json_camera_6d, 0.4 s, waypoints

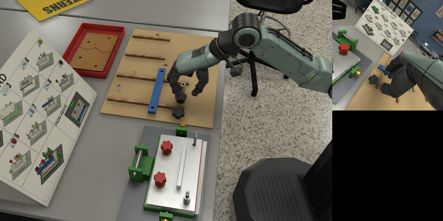R 64 -63 938, -7 63 77, -99 -16 4, 31, tips 19 31 149, 31 81 150, 8 81 150, -13 48 80. Base. Camera 1705, 0 -64 -77
{"arm": {"position": [0.064, -0.063, 0.938], "rotation": [-0.149, 0.759, -0.634, -0.987, -0.157, 0.043], "gripper": 0.031, "thumb": [0.019, 0.031, 0.149], "index": [0.031, 0.081, 0.150], "middle": [0.008, 0.081, 0.150], "ring": [-0.013, 0.048, 0.080]}, "base": [0.000, 0.000, 0.000]}

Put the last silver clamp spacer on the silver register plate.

{"arm": {"position": [0.067, -0.123, 1.018], "rotation": [-0.164, 0.762, -0.627, -0.984, -0.169, 0.052], "gripper": 0.031, "thumb": [0.019, 0.031, 0.149], "index": [0.031, 0.082, 0.150], "middle": [0.008, 0.081, 0.150], "ring": [-0.013, 0.048, 0.080]}, "base": [0.000, 0.000, 0.000]}
